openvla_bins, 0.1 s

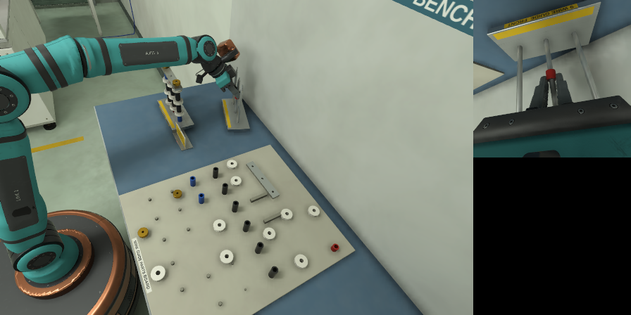R 3 -253 994, 54 47 70, -16 -76 63, 16. Base. Camera 701, 10 -65 -75

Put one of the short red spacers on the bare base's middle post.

127 134 135 128 128 128 0 128 128 128
